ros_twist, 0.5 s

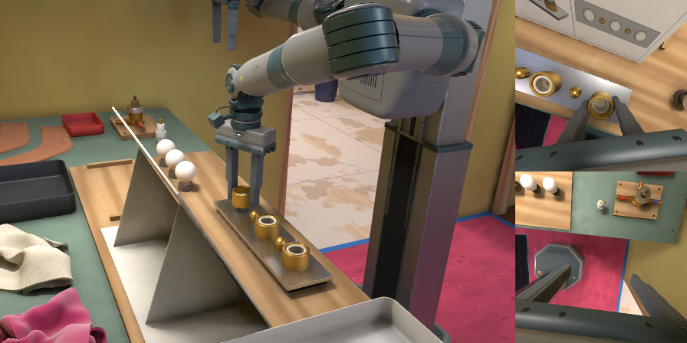R 335 -458 302, 0 0 -100, 0 -100 0, 128. L 496 138 65, 0 0 -100, 52 -86 0, 50. Base. Camera 895 1105 567, -37 -84 -39, -92 39 4

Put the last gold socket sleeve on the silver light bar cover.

right_twist: {linear: {x: 0.000, y: 0.000, z: 0.000}, angular: {x: 0.00, y: 0.00, z: 0.00}}
right_gripper: {position: 0.128}
left_twist: {linear: {x: 0.000, y: 0.001, z: -0.022}, angular: {x: 0.00, y: 0.00, z: 0.00}}
left_gripper: {position: 0.044}
cmd_vel: {linear: {x: 0.000, y: 0.000}, angular: {z: 0.000}}
